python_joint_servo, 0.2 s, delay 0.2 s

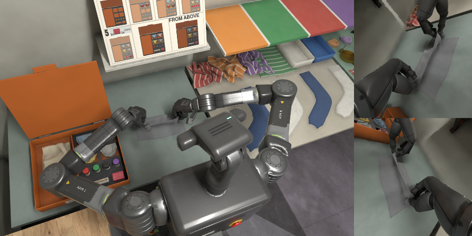R joints 92 45 -101 120 -126 53 -129, 442 -79 864, 0 0 -100, 79 61 0, 0, tips 14 42 123, 21 57 125, 5 52 124, -13 51 122, -28 53 110. L joints 67 47 -70 115 59 -63 24, 466 111 863, 0 0 -100, -75 67 0, 1, tips 17 -39 123, 21 -55 125, 4 -55 125, -12 -51 122, -28 -52 109. Torso joints 251. Base. Camera -114 215 1901, 46 -23 -86, -34 -94 7
right.servo_j([1.613, 0.779, -1.769, 2.101, -2.200, 0.922, -2.252])
right.gripper.move(0.000)
right.move_thumb(0.014, 0.042, 0.123)
right.move_index(0.021, 0.057, 0.125)
right.move_middle(0.005, 0.052, 0.124)
right.move_ring(-0.013, 0.051, 0.122)
right.move_little(-0.028, 0.053, 0.110)
left.servo_j([1.172, 0.824, -1.214, 2.010, 1.025, -1.106, 0.425])
left.gripper.move(0.001)
left.move_thumb(0.017, -0.039, 0.123)
left.move_index(0.021, -0.055, 0.125)
left.move_middle(0.004, -0.055, 0.125)
left.move_ring(-0.012, -0.051, 0.122)
left.move_little(-0.028, -0.052, 0.109)
torso.move(0.251)
base.move(0.000, 0.000, 0.000)

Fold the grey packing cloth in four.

right.servo_j([1.590, 0.786, -1.798, 2.165, -2.283, 0.929, -2.186])
right.move_thumb(0.016, 0.047, 0.121)
right.move_index(0.020, 0.051, 0.123)
left.servo_j([1.133, 0.860, -1.224, 2.054, 1.014, -1.072, 0.401])
left.gripper.move(0.000)
left.move_thumb(0.016, -0.045, 0.121)
left.move_index(0.021, -0.050, 0.124)
left.move_middle(0.004, -0.053, 0.124)
left.move_little(-0.028, -0.053, 0.109)
